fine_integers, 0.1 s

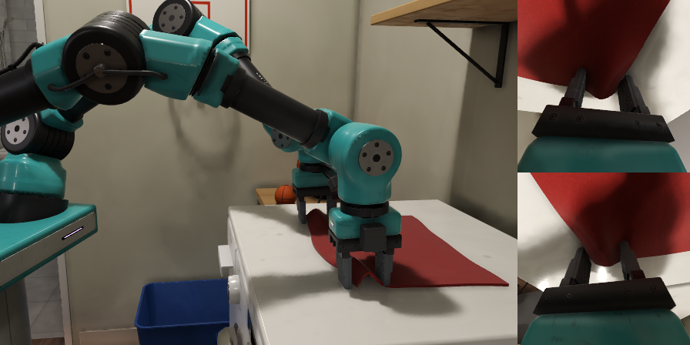R 822 -145 864, 5 2 -100, 96 28 6, 48. L 735 142 864, 6 1 -100, -96 -28 -6, 53. Camera 777 -785 1156, -18 96 -21, 98 18 1
82200,-14489,86420,18631,24874,685,4789,73470,14201,86431,-24728,18572,-621,5283

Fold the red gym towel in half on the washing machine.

81895,-14570,86030,18669,24915,589,4202,73212,14126,86032,-24778,18607,-533,4512
